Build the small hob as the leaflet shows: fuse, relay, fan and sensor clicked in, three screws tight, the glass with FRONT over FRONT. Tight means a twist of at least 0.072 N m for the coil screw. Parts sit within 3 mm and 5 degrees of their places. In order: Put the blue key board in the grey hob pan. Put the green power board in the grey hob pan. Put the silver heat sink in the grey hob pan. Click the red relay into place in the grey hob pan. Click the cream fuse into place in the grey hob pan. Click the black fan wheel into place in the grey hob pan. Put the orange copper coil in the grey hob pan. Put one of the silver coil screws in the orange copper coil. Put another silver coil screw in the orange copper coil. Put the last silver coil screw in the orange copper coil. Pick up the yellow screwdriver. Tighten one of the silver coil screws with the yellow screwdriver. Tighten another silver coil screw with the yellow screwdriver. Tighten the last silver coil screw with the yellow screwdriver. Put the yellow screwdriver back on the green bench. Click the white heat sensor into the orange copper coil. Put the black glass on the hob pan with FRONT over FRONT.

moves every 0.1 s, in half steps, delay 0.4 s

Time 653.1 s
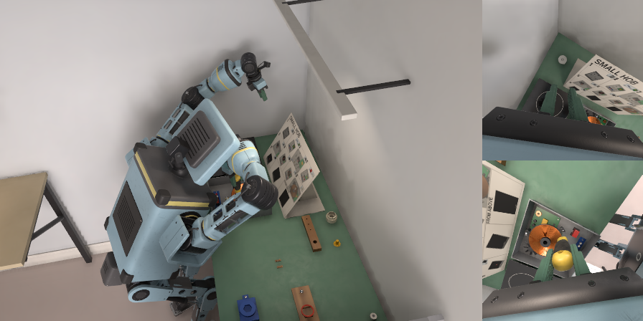C543 R472813548500600501433501426031e496751475 L506780653526596512544500410022e426767640

Re522528509
Re522528509
R501504498497494501500e518526508
R501496498497488501500e514520508
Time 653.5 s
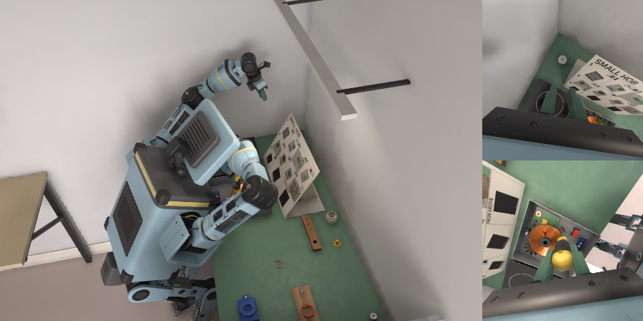C543 R471813548500600501433501426031e497753475 L506780653526596512544500410022e426767640

R501486498497488501500
R501476498498490499500e506510507
R499482502500478500500e508514508
R501494503500462500500
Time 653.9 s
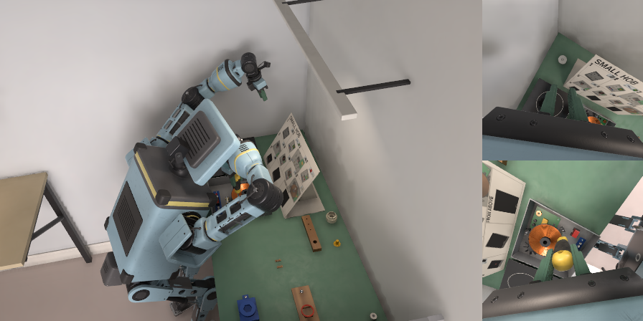C543 R472813548500600501436501423031e501758476 L506780653526596512544500410022e426767640

R501500503500444500500e507512505
R501500503500428500500e506512507
R500498504498412499500
R500498504498402499500
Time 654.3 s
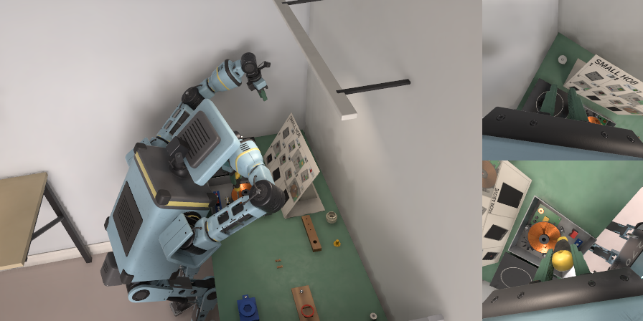C543 R472810548500600500451500413031e502760478 L506780653526596512544500410022e426767640

R498498504499396502500e517534516
R498498504499394502500
R497498503500394500500
R497498503500394500500e510528517
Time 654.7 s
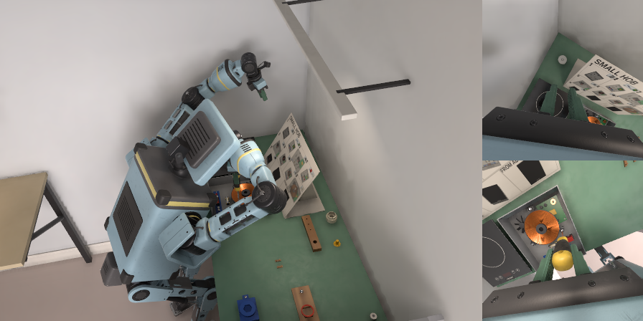C543 R472810548501600500512500401031e505765480 L506780653526596512544500410022e426767640

R497498503498394499500
R497498503498394499500
R495500502499396502500
R496500500499398502500e501510507
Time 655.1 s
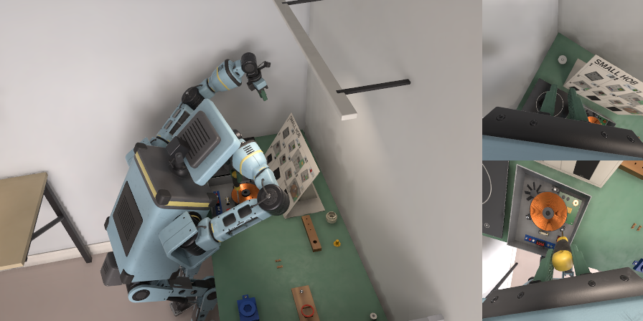C543 R472809549500600501579500439031e508772484 L506780653526596512544500410022e426767640

R496498500500398500500e497494501
R496496498501398498500e496490498
R494498498500398500500e501504503
R496500498498398499500e501504503
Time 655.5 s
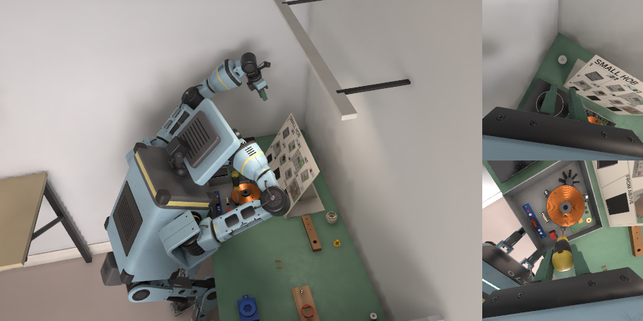C543 R471809549499600500599501513031e509778487 L506780653526596512544500410022e426767640

R496500498498398499500e501502503
R497498497500400500500e499496497
R498498495500400500500e496480485
R501498494500400500500e492468479
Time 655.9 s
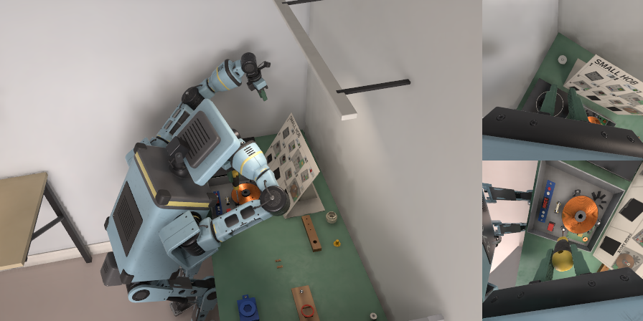C543 R470809549500600500562500579031e509777488 L506780653526596512544500410022e426767640

R500498496500406500500e496484489
R500498496500416500500e498494495
R502498496498428499500e498492495
R501498498500438500500
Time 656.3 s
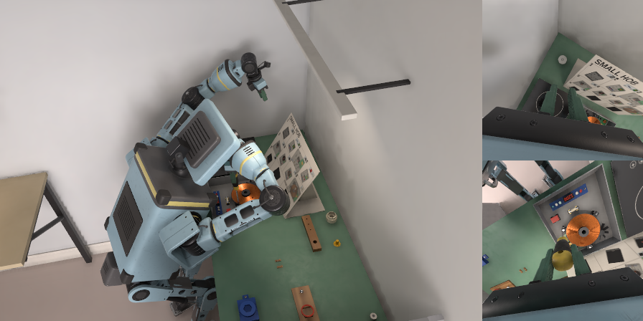C543 R469809548500600500491500600031e508774485 L506780653526596512544500410022e426767640

R501500498500450500500
R501500498500460500500e502506501
R502500501500470500500e496488494
R500498500500482500500
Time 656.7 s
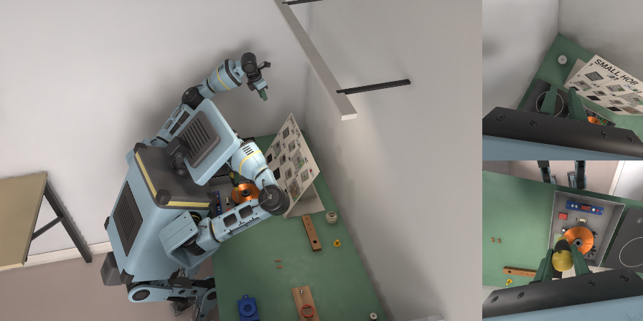C543 R470808547500600500439500580031e508773485 L506780653526596512544500410022e426767640

R500498500500490500500e497492497
Re497492497
hold
hold
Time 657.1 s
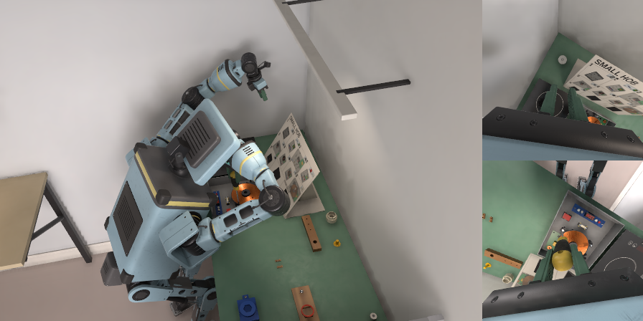C543 R470808547500600500423500563031e508773484 L506780653526596512544500410022e426767640

hold
R502512501497500501500
R503524503497500503500
R503526503
R502520501
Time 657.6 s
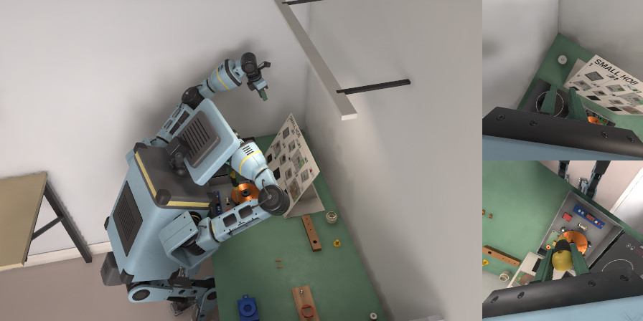C543 R470808547500600500421500562031e508772484 L506780653526596512544500410022e426767640

R500516500
R500516500500508500500
R500518500500548500500e497490492
R501518503500592500500e493478486
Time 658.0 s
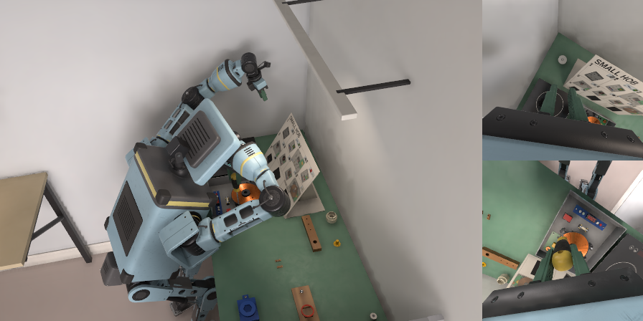C543 R470813548499600499421500562031e509775484 L506780653526596512544500410022e426767640

R501518503500612500500e489470485
R501518503500616500500e488470486
R504518502500616500500e486470487
R504518502498618499500e483466488
